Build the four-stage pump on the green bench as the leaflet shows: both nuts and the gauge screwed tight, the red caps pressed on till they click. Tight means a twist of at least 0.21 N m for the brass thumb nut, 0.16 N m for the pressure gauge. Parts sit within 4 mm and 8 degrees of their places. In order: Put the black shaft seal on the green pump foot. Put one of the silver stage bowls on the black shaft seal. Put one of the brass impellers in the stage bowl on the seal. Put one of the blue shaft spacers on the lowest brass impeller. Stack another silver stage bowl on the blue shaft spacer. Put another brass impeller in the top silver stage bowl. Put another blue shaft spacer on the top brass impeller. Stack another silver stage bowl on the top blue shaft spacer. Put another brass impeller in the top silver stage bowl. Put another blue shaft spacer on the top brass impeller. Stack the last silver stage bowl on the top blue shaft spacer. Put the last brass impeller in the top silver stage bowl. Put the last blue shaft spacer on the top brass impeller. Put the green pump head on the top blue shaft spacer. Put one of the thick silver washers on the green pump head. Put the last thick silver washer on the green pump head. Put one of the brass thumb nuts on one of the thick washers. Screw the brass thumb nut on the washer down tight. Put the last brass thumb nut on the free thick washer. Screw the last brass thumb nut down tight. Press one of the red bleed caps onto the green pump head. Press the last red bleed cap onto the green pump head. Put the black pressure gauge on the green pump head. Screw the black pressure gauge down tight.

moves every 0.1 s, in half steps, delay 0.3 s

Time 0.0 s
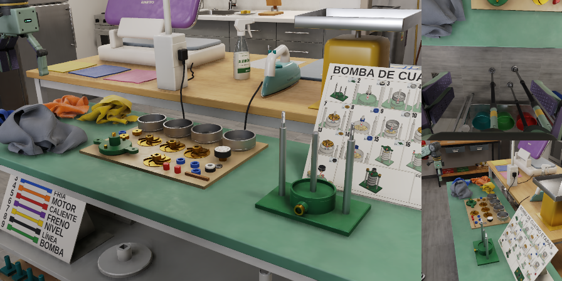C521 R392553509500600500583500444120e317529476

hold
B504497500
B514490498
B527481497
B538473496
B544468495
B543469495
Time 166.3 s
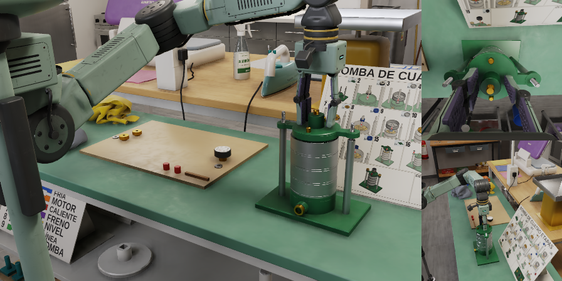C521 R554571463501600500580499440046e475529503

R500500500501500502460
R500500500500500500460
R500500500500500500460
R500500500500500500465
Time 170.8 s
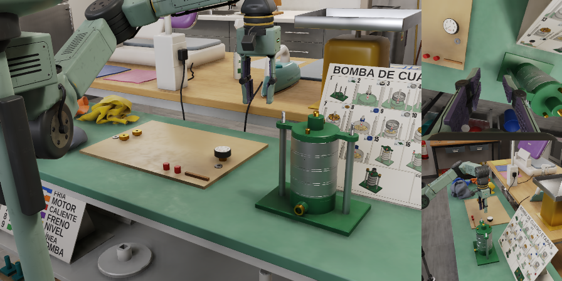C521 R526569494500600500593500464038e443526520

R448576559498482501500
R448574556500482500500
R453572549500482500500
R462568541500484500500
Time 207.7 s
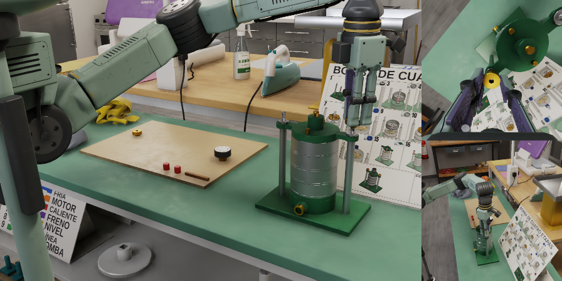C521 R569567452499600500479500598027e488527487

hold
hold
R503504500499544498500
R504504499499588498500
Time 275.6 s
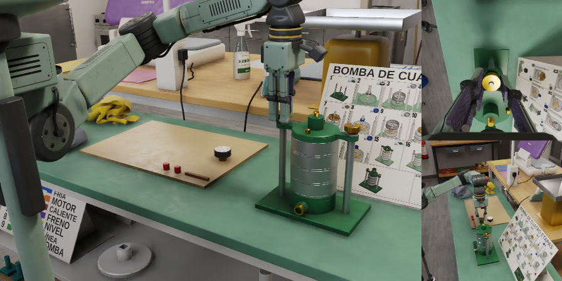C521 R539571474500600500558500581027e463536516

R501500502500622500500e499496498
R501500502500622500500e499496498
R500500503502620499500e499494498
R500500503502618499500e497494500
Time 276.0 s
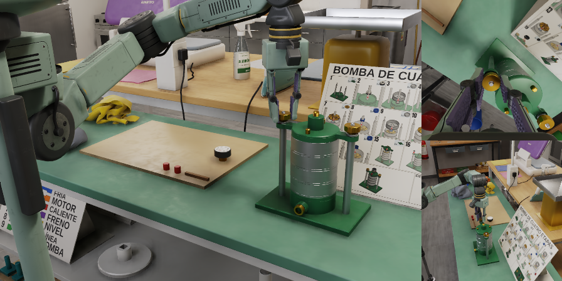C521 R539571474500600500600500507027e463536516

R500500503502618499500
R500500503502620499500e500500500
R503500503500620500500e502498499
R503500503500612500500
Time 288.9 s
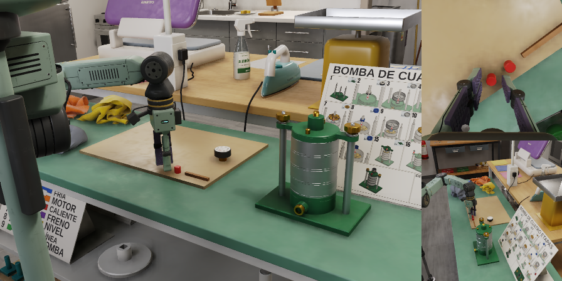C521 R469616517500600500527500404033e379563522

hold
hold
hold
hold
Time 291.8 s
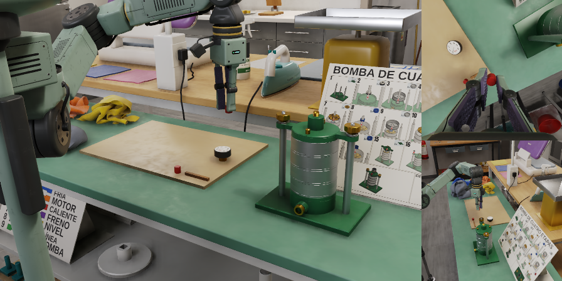C521 R513571496499600500540501408015e430530524

R592474451500492497500e589482453
R594484455500492497500e588490449
R595494456500492497500
R593500458502494499500
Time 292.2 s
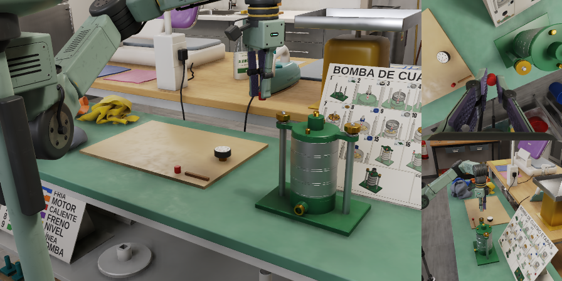C521 R531561485499600500546501411015e450523516

R583508461502494499500
R566518466500494497500
R539530484
R516538500
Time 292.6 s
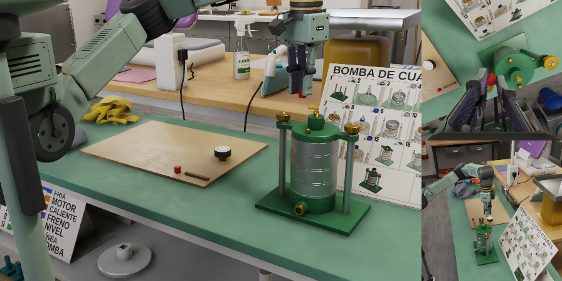C521 R551559476499600500550500414015e469522504

R504528505
hold
hold
hold
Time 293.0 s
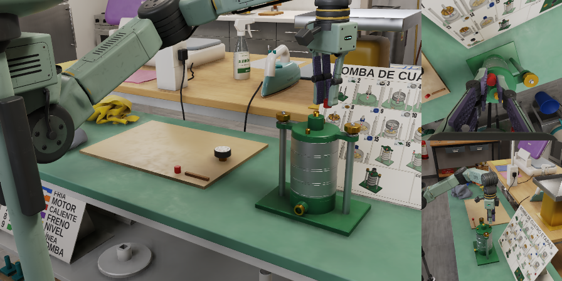C521 R561564471500600500553500415015e477526499

R492504497
R483508493
R486510493
R496512498
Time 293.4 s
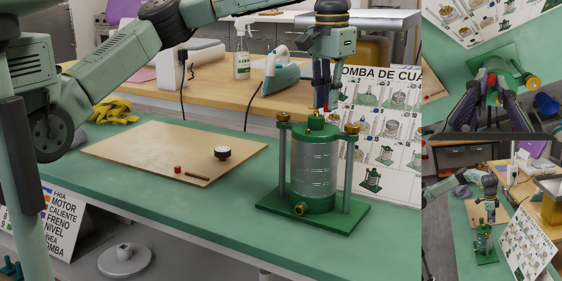C521 R561566471500600500553500415015e477526499

R501514502
R501514502
R499514498
R499514498
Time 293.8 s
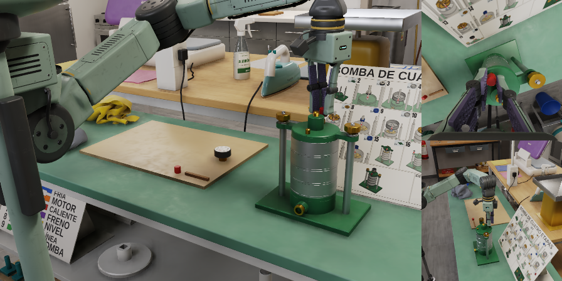C521 R558568470501600500553500415015e476526501

hold
R502502499
hold
hold
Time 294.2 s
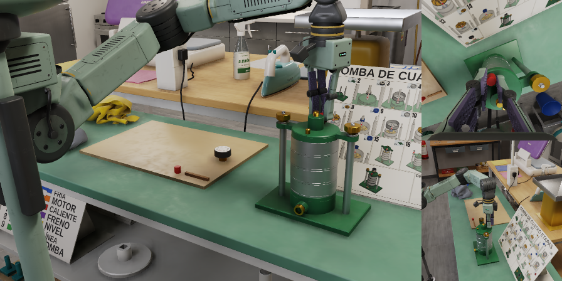C521 R558571470500600500553500415015e476528502

R500506500
R498514501
R498518501
R500520500
R500522500
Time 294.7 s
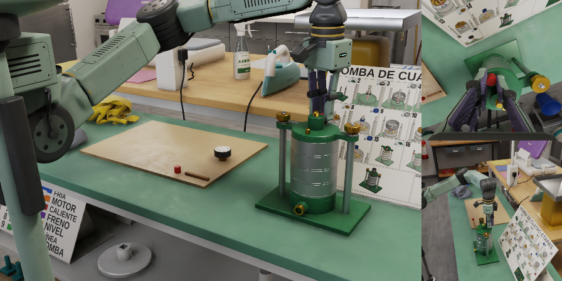C521 R558571470500600500553500415015e476528502

hold
hold
R500516500
R499510498500500503514
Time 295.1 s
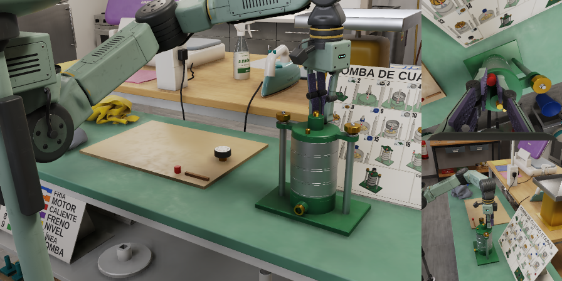C521 R558572470501600500553499415015e475528503

R499508498
R499502498
R498490501500500500493
R500482500
R501480502
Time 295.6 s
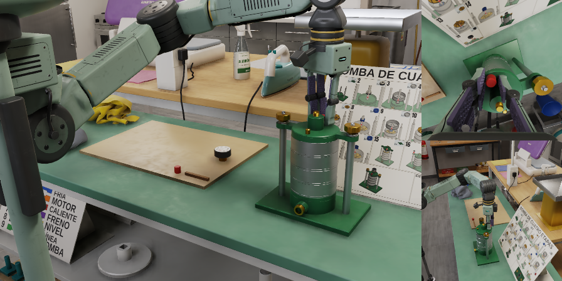C521 R558573470500600500553500415027e475529503

R501482502
R501488502
hold
hold
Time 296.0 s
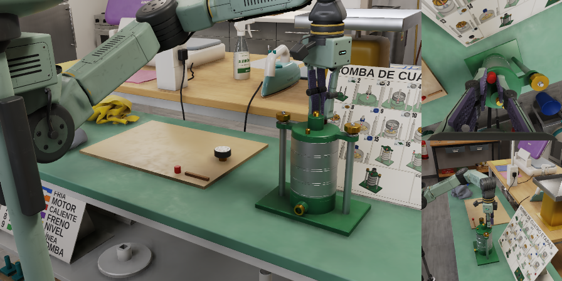C521 R558570470500600500553500415016e475528502

hold
R494470502
R484446509500498500518
R456452526500486500500e456468517
R424478543501472502500e429484546
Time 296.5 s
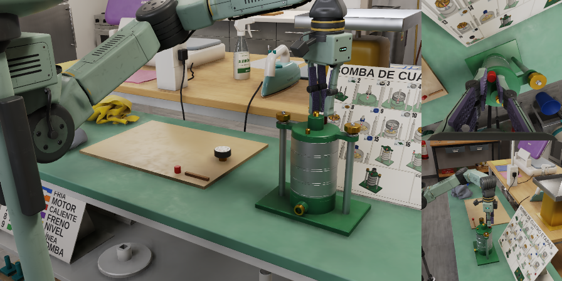C521 R558568470500600500553500415016e476527501

R405494552500466500500e416506565
R400502553498466501500
R400514550498466501500
R402528549498464501500
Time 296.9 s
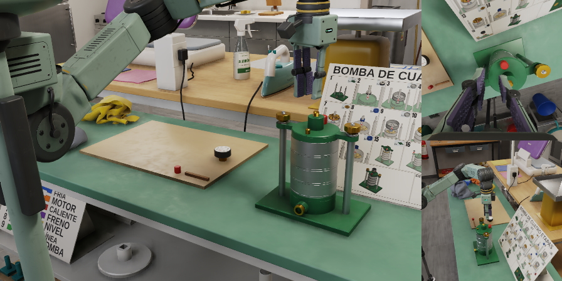C521 R549560475500600501561500421028e467522505

R403538548498464501500
R409546545500464503500
R412556543500466503500
R417562541498466501500
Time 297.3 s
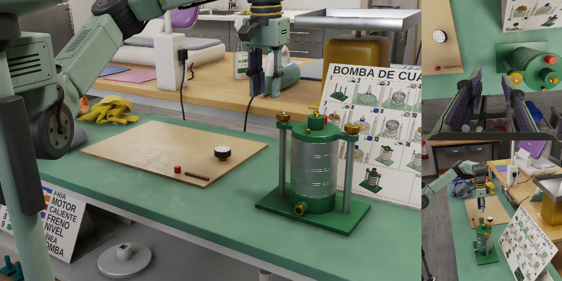C521 R528562486501600500579499439034e446524518

R418566543498466501500e406520514
R419568542498466501500
R418564540500466500500
R412564540500466500500
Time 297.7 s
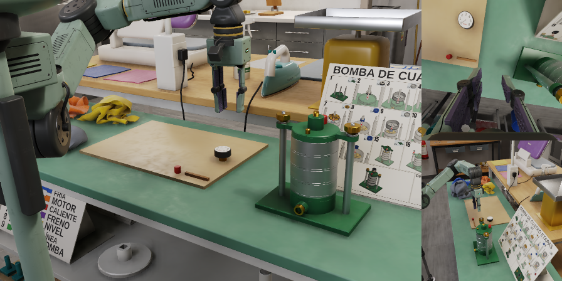C521 R509574495501600500592499461034e424528524

R411562538500466503500
R416562534500468503500
R439560527500474500500
R460558522500482500500
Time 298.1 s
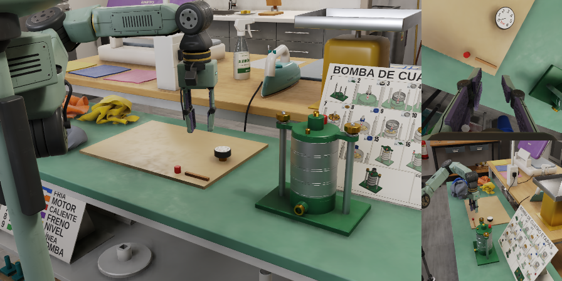C521 R491588504501600500599499486034e403533524

R478556514
R492548507
R500530503
hold
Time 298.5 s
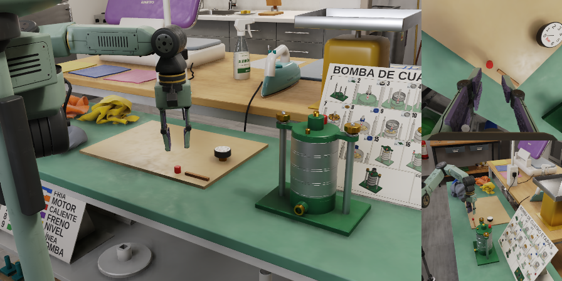C521 R477601510501600500600499505034e387539522

hold
hold
hold
R504520502
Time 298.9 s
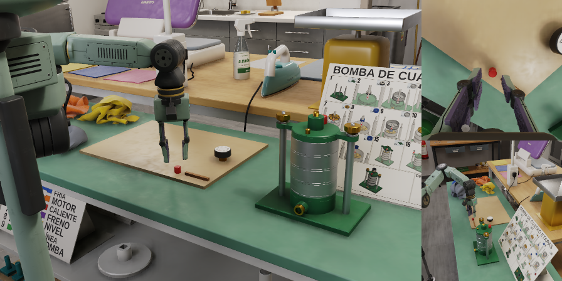C521 R476608511500600500600500506034e387543523

R505540503
R504542502
R501530502
R498516501
R500506500
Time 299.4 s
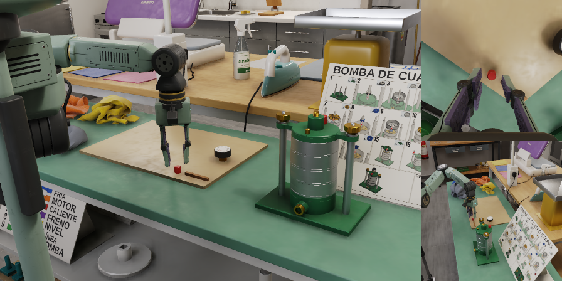C521 R477612511500600500600500506034e388544524

hold
R500500500500500500474
hold
hold
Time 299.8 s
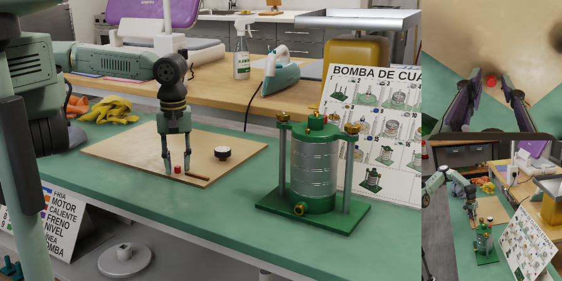C521 R477616512500600500600500506034e388546524

hold
hold
hold
hold
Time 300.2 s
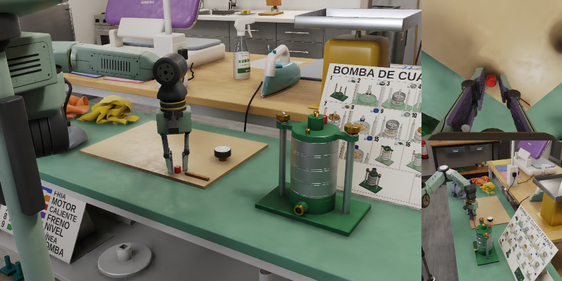C521 R477616512500600500600500506021e388546524

hold
hold
hold
R500476500
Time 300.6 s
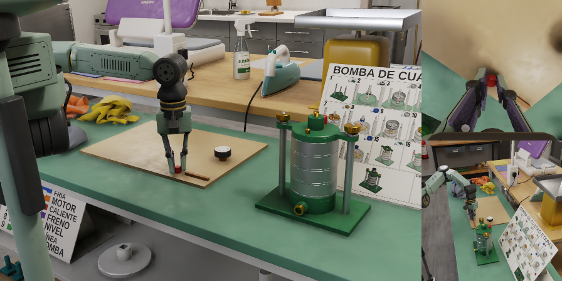C521 R477616512500600500600500506015e388546524

R500454500
R500446500
R498454501
R498472501
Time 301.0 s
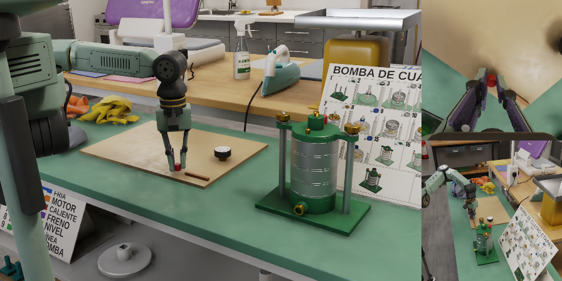C521 R477613512500600500600499506015e388545524

R500490500
hold
hold
R506476498
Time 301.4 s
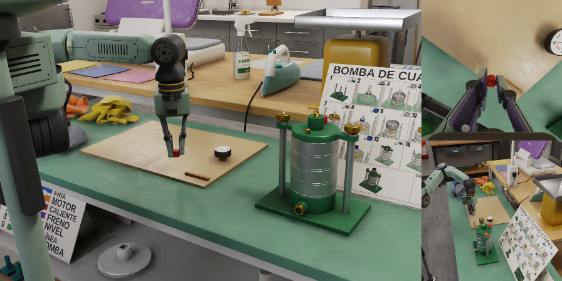C521 R477605512500600500600500506015e387541522

R515450492
R537436475500504500500
R559434458498508501500
R569436448498510501500e587474514
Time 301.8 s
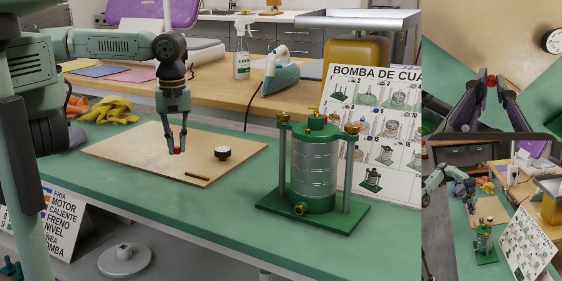C521 R478601511500600500600500506015e388540522

R567436446500510500500e588490516
R566438448500510500500e586484507
R567442449500510500500
R570444449500508500500
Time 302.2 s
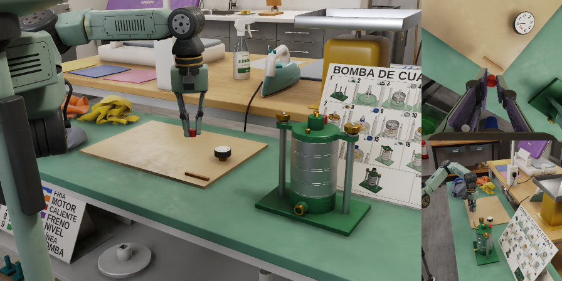C521 R490587503500600500600500500015e401533524

R571444448500508500500
R572446445499510498500e596494491
R573446444500510497500e599500488
R573454444502510499500
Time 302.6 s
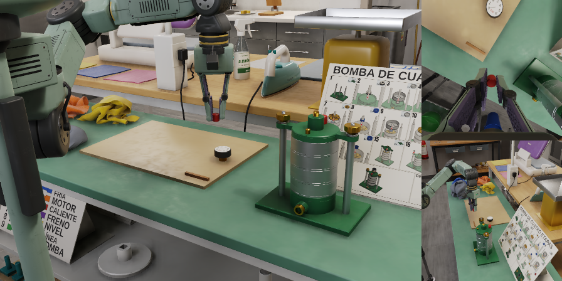C521 R505574492499600500600501494015e419528524

R576458441500510500500
R579468438500510500500
R579478438500510497500
R581488434500510497500
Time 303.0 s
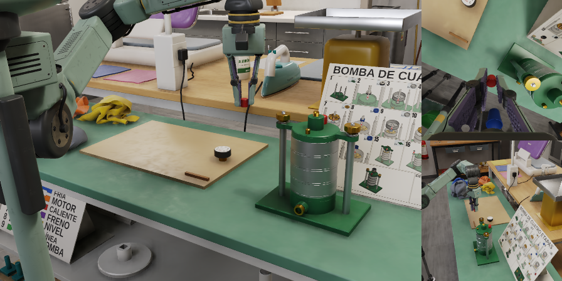C521 R521563480499600500599501486015e440525520

R579498438500508497500
R575508442500508497500
R561520454500506497500
R537532473499504498500
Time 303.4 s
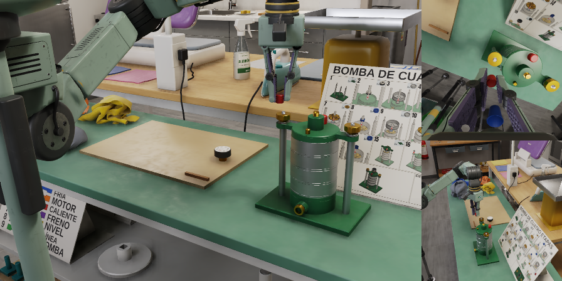C521 R538559466499600500598501479015e460522510

R515540492
R501530502
hold
hold
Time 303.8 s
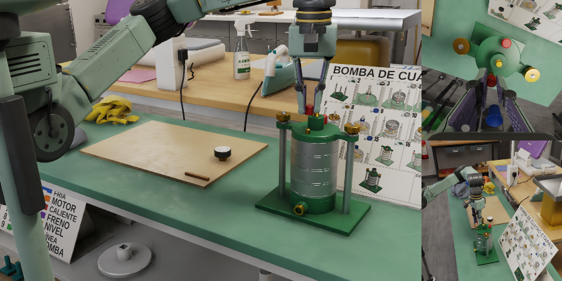C521 R548562458500600500597500476015e473523502

hold
R498502494
R496506490
R496510493
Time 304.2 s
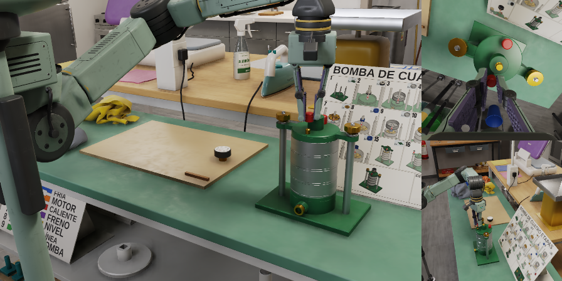C521 R549566458500600500597500475015e473525503

R499512498
R500514503
R501514502
R500514500
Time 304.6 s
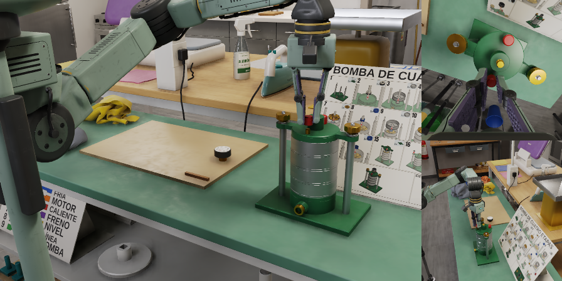C521 R548567457500600500597500475015e473525503

R499514498
R497514500
R498512501501500502500
hold
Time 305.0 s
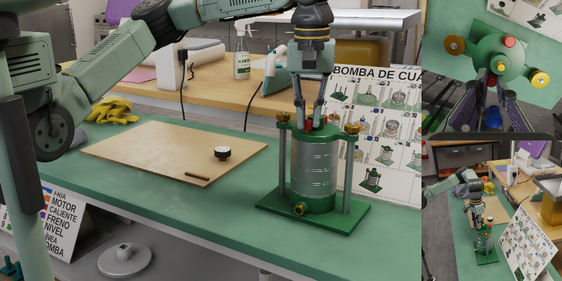C521 R548570457501600500597499475015e473526504

hold
R500504503
R500508503
R500510503
R500514506
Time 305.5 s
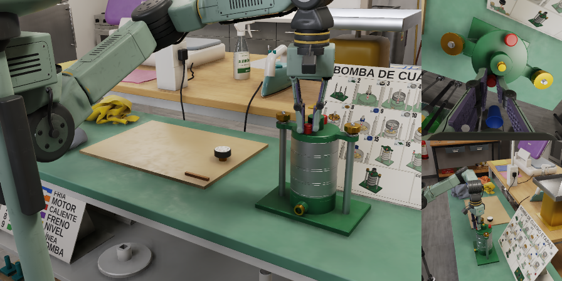C521 R548572456500600500597500475015e473527504

hold
hold
R500508506
R500506506501500502514
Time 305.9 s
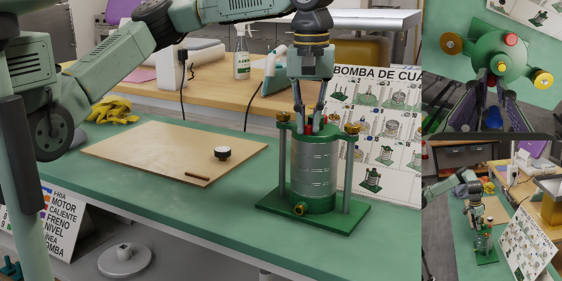C521 R548572456501600500597499475015e473527504

hold
R500504506
R500492500500500500497
R502484499
R499484498
